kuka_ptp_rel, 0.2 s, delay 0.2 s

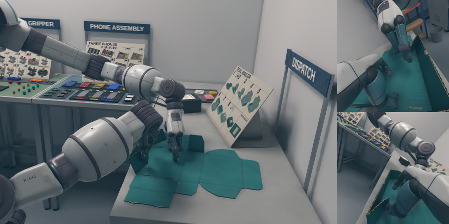R joints 55 28 -42 98 76 -68 -39, 664 16 910, 3 21 -98, 17 96 21, 32, tips 22 22 152, 22 93 153, 9 56 79. L joints 74 35 -65 81 89 -59 -46, 757 80 868, 1 -3 -100, -21 98 -3, 37, tips 20 -20 146, 21 -100 150, 9 -54 93. Torso joints 515. Base. Camera 705 -994 1447, 2 93 -36, 100 -1 4

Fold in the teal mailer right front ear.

R: PTP_REL {A1 0.86, A2 0.14, A3 0.32, A4 0.48, A5 0.40, A6 -0.85, A7 0.83}
R: GRIP(33.1)
R: SET_thumb({thumb_x -0.5, thumb_y 1.9, thumb_z -0.7})
R: SET_index({index_x -0.5, index_y -2.2, index_z 0.0})
L: GRIP(40.6)
